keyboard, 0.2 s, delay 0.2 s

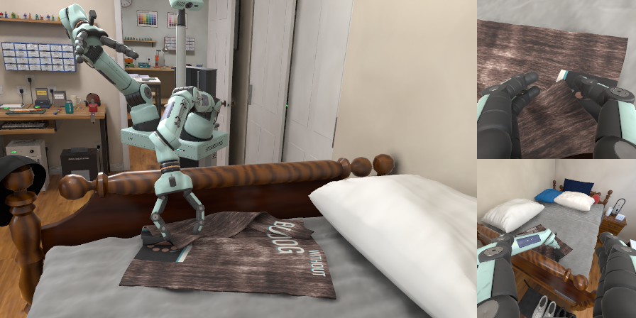R -428 76 1223, 63 39 -67, -73 0 -69, 152, tips 0 -92 177, 15 91 178, -15 91 178. L -143 557 948, 25 86 -44, -95 13 -28, 66, tips 0 45 177, 15 -43 179, -15 -44 179. Camera 1526, 2 32 95, 100 -5 0

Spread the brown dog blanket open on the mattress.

L> a2 f16 w3 x1
